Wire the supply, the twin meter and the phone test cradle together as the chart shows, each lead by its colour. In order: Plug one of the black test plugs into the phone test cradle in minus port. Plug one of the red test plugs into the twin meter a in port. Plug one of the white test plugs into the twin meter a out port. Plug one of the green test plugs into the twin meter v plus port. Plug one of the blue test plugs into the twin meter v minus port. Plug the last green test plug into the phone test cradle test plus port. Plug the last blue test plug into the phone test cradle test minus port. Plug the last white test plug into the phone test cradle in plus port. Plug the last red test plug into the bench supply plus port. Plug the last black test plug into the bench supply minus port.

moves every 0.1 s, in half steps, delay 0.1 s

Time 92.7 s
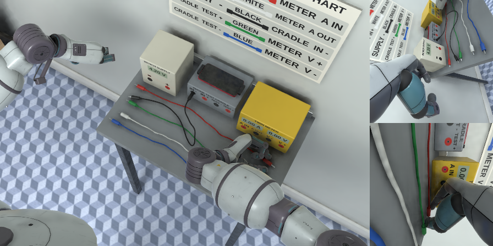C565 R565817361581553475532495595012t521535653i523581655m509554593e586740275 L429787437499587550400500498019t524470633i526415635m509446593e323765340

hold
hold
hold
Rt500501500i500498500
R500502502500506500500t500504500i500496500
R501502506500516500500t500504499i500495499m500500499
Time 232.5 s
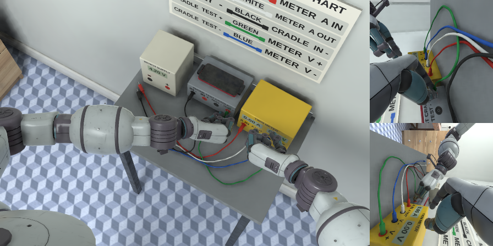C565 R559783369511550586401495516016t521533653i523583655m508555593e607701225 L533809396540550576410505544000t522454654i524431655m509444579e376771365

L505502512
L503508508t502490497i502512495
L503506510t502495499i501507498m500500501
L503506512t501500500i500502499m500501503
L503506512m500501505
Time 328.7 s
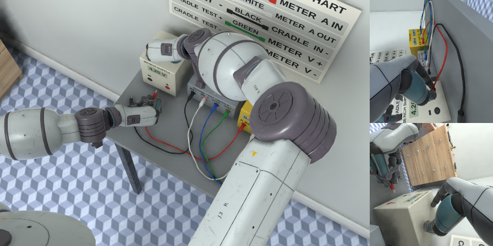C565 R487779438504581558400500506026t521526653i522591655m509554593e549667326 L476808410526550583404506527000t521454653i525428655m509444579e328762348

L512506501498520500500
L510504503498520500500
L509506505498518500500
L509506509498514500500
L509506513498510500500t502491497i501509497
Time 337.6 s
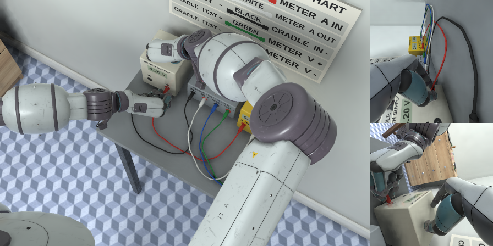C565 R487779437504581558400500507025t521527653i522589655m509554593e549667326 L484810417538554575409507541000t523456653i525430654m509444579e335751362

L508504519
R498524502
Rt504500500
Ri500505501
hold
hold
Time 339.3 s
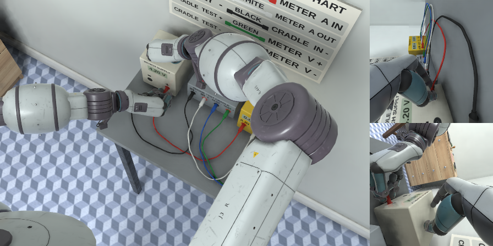C565 R487779437504581558400500507025t521527653i522590654m509554593e549667325 L484810418538554575409507540000t522456653i525430654m509444579e334751362

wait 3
Lt502486496i502512496
Rt503497501 Lt501495499i501504499
Ri500505501 Lt500501500i500499500
hold
Rt504497501 Lt500501500
Li500499500
R498522502 Lt500502500i499498500
hold
hold
Rt504496501i500505502 Li500498500m500499504
Li500498500m500502508
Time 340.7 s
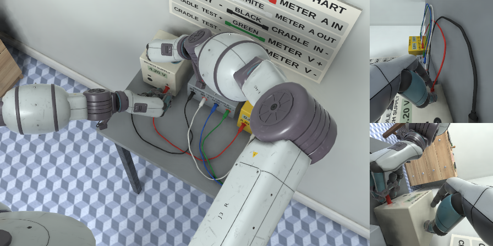C565 R487779437504581558400500507025t521527653i522590654m509554593e549667326 L484810417538554575409507540005t521460653i524426655m509444579e334751362

R498522502 Li500498500m500504508
Lt500501500m500501507
Ri500507500 Lm500498505
Lm500499504
R498520502
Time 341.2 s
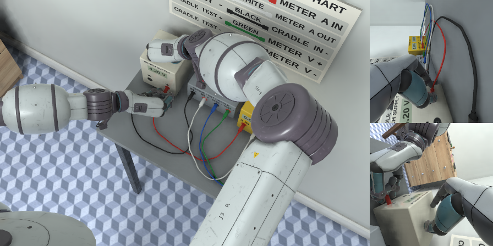C565 R487779437503581558400499507025t521526653i522589655m509554593e549667325 L484810417538554575409507540006t521461653i524424655m509445590e334751362

R498520502i500507500 Lm500500502
Rt503496500 L500496502m500500501
Ri500507501 L498486496m500500501
R498520502i500507501 L495478492
L495478490
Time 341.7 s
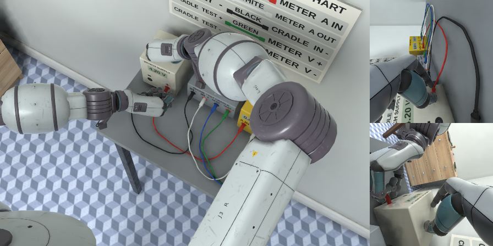C565 R487779438504581558400500507026t521526653i522590654m509554593e549667326 L484808417537554575409507540006t521461653i524424655m509446593e333750362

L491482487502496502500
L482486484504492502500
L470488483504488500500
R498522502 L460488486504486500500
L456494486506484499500
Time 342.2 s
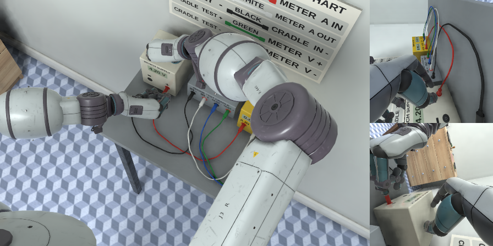C565 R487779438504581558400500507026t521526653i522590654m509554593e549667326 L478803412532552579406506535006t521461653i524424655m509446593e327752355

L458500486504480500500
L462508486502476500500
Rt504496501 L465514487502472498500
L467520489502472498500
L469522489502474500500
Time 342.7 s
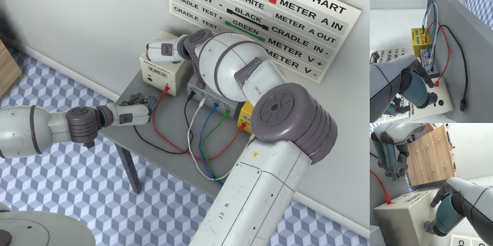C565 R487779438504581558400500507026t521526653i522590654m509554593e549667326 L467803408516550585401506515006t521461653i524424655m509446593e322762341

Ri500508502 L471524493502476500500
Rt504497501 L475528494500478500500
L478530496500480500500
L482530498500482500500
R498522502 L486526501500486500500
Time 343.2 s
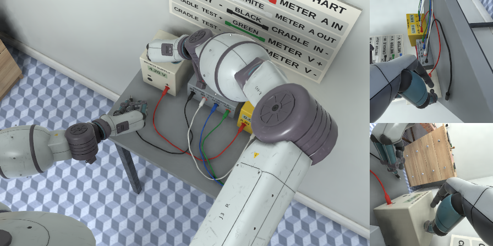C565 R487779437503581558400499506025t521526653i522590655m509554593e549667325 L459809406499550587400506496006t521461653i524424655m509446593e323772331

L494514503
Rt504496501i500509500
hold
hold
hold
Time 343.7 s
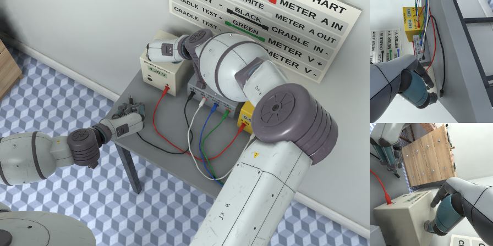C565 R487779437504581558400500507025t521527653i522590655m509554593e549667325 L457812406495550587401506491006t521461653i524424655m509446593e324774329

hold
L500502504
Rt504495501
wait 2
L501504506
L501506510
L499508512
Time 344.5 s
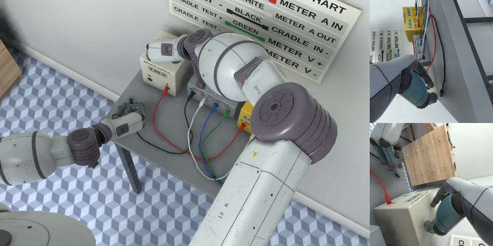C565 R487779437504581558400500507025t521527653i522590655m509554593e549667326 L457812406495550587401506491006t521461653i524424655m509446593e324774329

L499510512
Rt504494501i500508501 L499510512500500498500
Rt504494500 L499510514500502498500
L497508514
L497506514
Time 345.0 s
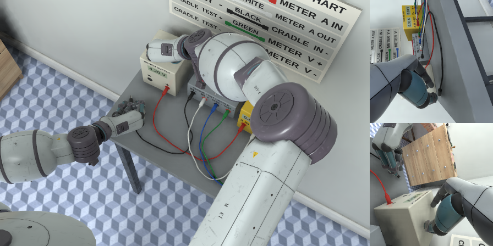C565 R487779438504581558400500507026t521526653i522590655m509554593e549667325 L457813409497550587401507492006t521461653i524424655m509446593e324773329

R498520502 L499508510
L501510506
L500510504
Rt504495501 L500510504
L500510504
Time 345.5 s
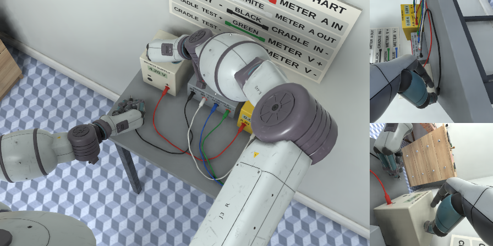C565 R487779438503581558400499506026t521526653i522590655m509554593e549667325 L457815410497550587401507492006t521461653i524424655m509446593e324774329

L500510502
L500510502
Rt504495502 L500510504e500498504
L500510504
L500510502
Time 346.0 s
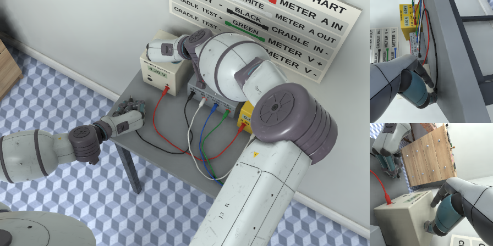C565 R487779437504581558400500507026t521526654i522591655m509554593e549667326 L457817410497549587401507492006t521461653i524424655m509446593e325774329

L500510500
L500510502
L500510504
L500510504
Rt504494500 L500510504
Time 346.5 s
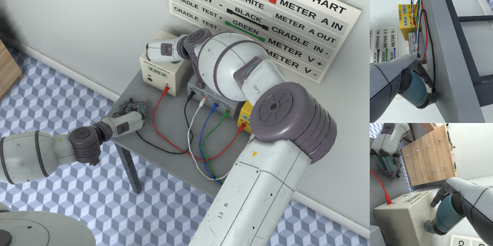C565 R487779437504581558400500507026t521526654i522591655m509554593e549667326 L457818410497549587401507492006t520461653i524424655m509446593e325775328

Lt502500500
Ri501507501 L500504504
R500522502
Lt503499501
hold
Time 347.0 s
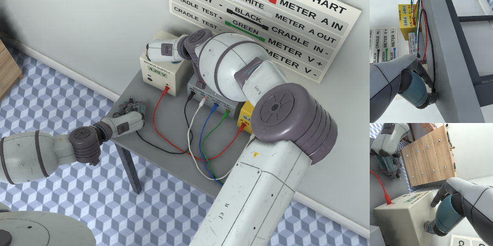C565 R487779437503581558400499506026t521526653i522591655m509554593e549667325 L457818410497549587401507492005t520460654i524424655m509446593e325775328

Rt504495501i501506501 L500504504
Lt504500500
hold
L500508504
L500510504t504500500
L500510504
L500510504t504498500
L500512504t502495500i500504500
hold
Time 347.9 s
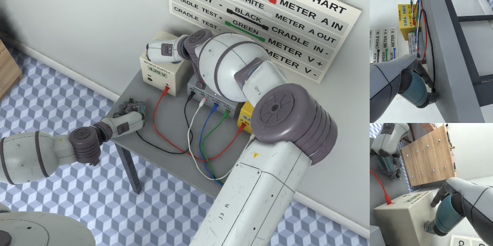C565 R487779437503581558400499506026t521526653i522591655m509554593e549667325 L457818410496549587401507492004t520460653i524424655m509446593e325775328

Lt502494500i501505500
Ri501505501 Lt502494500i501506500
Ri501505500 Lt501494500i501507500
Rt505496501 L498514504t501498499i500504499
Lt502495498i501507497m500500499
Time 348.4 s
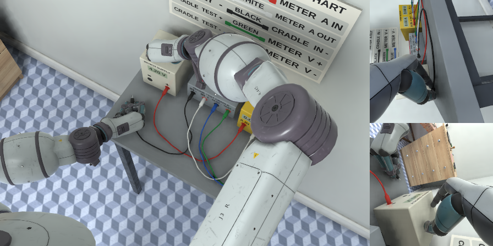C565 R487779437504581558400500507026t520526653i522591654m509554593e549667326 L457818410497549587401508492000t520455654i524427656m509446593e325775328

L499512506t502493497i502509496m500501496
Ri501504501
Li502510497m500500496
Lm500500496
Ri501503501 Lm500500496
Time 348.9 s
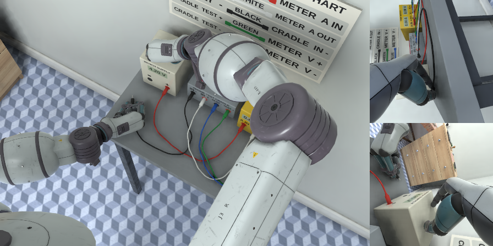C565 R487779437504581558400500507026t521526653i522591655m509554593e549667326 L457818410497549587401508492000t521453653i524426655m509446587e325775328

L500504504500500500500
L500502504498500500500m500500496
L498502504496500502500
Ri501503501 L498498504t501495499i501508498m500500496
Rt505496500 L500492504t501497500i501506499m500499498
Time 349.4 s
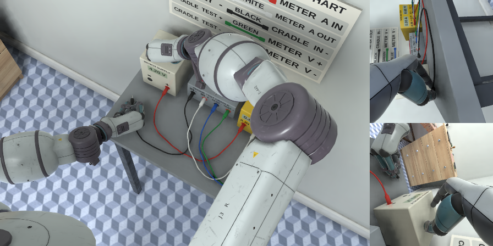C565 R486779437504581558400500507026t521526653i522591655m509554593e549667326 L457818410497550587401507492000t521454653i524428655m509446582e325775329

Lm500499500
L500498502i500504499m500500503
R500522502
hold
Rt505497501
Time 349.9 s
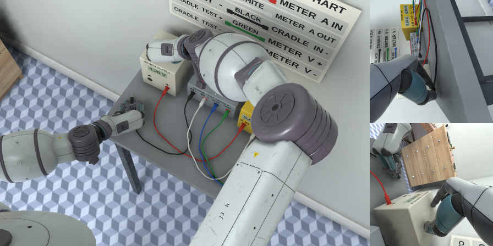C565 R486779437503581558400499506027t521525653i522590655m509554593e549667325 L457816410497550587401507492000t521455654i524428655m509446584e324774329

Rt505498501 Lm500500502
Lt501494498i501506498m500500501
hold
Ri501503500 L500502504500502500500m500499498
L503496506500506500500
Rt505498501 L503490506500510500500m500500498
L505486508500514500500
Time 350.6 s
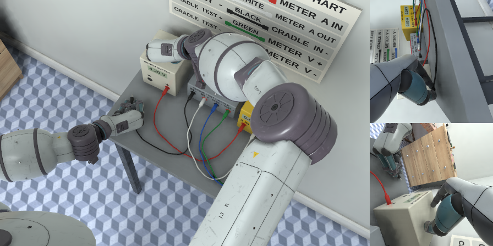C565 R486779437504581558400500507027t521525653i522590654m509554593e549667326 L457815411499550587400507495000t521455653i524428655m509445583e323772331

L505488508498516500500
L505490510498516500500t500493498i501507498
L505492510500516500500t500492498i501508498m500500499
Rt505498500 L505494512500518500500t501494498i501506498
L505494514498520500500
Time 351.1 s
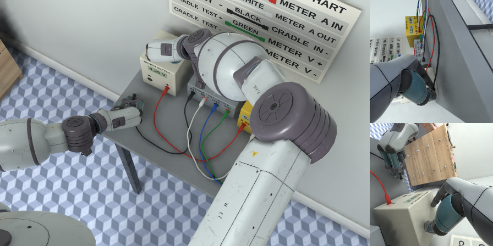C565 R486779437504581558400500507026t521526653i522591654m509554593e549667326 L459811412512549586401507509000t520454653i524428655m509445582e319763338

Ri501502501 L504496516498522500500t501493498i501507498
Rt505499501 L505498514500522500500t501491498i501508498m500499499
L508498515500522500500t502490497i502510497m500499498
L506498518498522500500t501492498i501509497
L508498517498522500500t502491498i502510497m500500498
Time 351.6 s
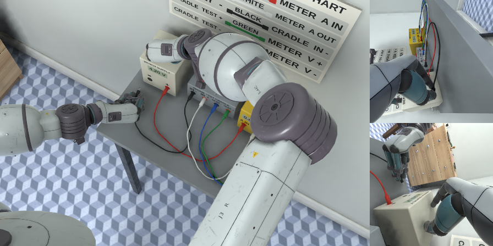C565 R486779437504581558400500506026t521526653i522591655m509554593e549667326 L461810415528549583404507528000t520454653i524428655m509444580e317751346

Rt505499500 L508500517498520500500t502490497i502511497
L508502517498518500500t502491497i502509497
L508504519498514500500t501490497i501511497
L510504519498510500500t502489497i502512496
Ri501502500 L510506519500506500500t502492497i501508497
